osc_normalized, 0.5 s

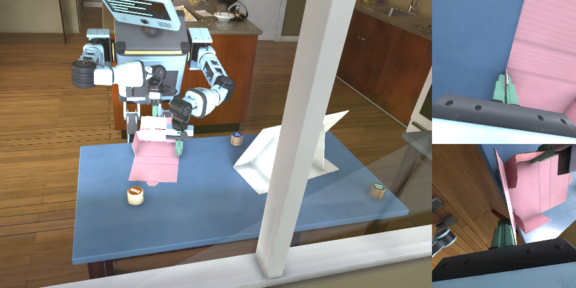R 423 -20 79, 41 -9 -91, 89 -19 42, 0. L 604 63 15, 0 0 -100, -21 -98 0, 1. Base. Camera 1890 -167 882, -81 25 -53, 24 97 8

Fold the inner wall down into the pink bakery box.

[0.057, -0.019, 0.039, 0.000, 0.000, 0.000, 1.00, 0.000, 0.000, 0.000, 0.000, 0.000, 0.000, 0.95, 0.000, 0.000, 0.000]
